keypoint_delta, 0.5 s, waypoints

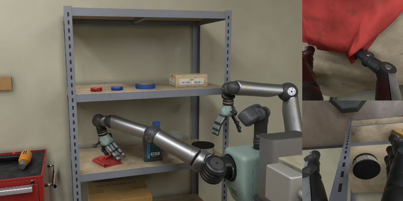R 420 434 1685, 0 100 0, -96 0 -27, 126, tips 0 -75 145, 23 74 147, 0 74 147, -23 74 147. L -251 605 1772, 23 96 14, -74 8 67, 78, tips 0 15 143, 23 -102 130, 0 -81 144, -23 -102 130. Camera 623, 0 15 99, 100 1 0

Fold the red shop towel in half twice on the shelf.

R500500500 L499504499495502505509498492t500508503i500498498m500500499r500498498
